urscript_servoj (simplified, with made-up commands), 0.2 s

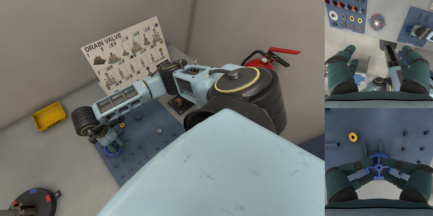R joints 50 30 -80 101 -127 94 83, 389 -110 55, -4 -16 -99, -97 24 0, 19, tips 19 -18 109, 19 17 109, -19 18 109, -19 -18 109. L joints 158 42 -121 86 -44 112 -50, 394 242 580, 0 0 -100, 0 -100 0, 100, tips 19 58 131, 19 -58 131, -19 -58 131, -19 58 131. Torso joints 841. Base. Head -52 58. Camera 96 -53 668, 32 -42 -85, -79 -61 0
right: servoj([0.8744, 0.5282, -1.4001, 1.7607, -2.2128, 1.6482, 1.4438])
right: rq_move(211)
right: set_thumb([0.019, -0.018, 0.109])
right: set_index([0.019, 0.017, 0.109])
right: set_middle([-0.019, 0.018, 0.109])
right: set_ring([-0.019, -0.018, 0.109])
left: servoj([2.7493, 0.7320, -2.1102, 1.5082, -0.7712, 1.9563, -0.8727])
left: rq_move(27)
left: set_thumb([0.019, 0.058, 0.131])
left: set_index([0.019, -0.058, 0.131])
left: set_middle([-0.019, -0.058, 0.131])
left: set_ring([-0.019, 0.058, 0.131])
set_torso([0.841])
set_base([0.000, 0.000, 0.0000])
set_head([-0.9103, 1.0098])

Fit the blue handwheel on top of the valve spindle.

right: servoj([0.8654, 0.5034, -1.4162, 1.7222, -2.2373, 1.6192, 1.4334])
right: rq_move(210)
right: set_index([0.019, 0.018, 0.109])
left: rq_move(28)
set_base([0.000, 0.000, 0.0002])
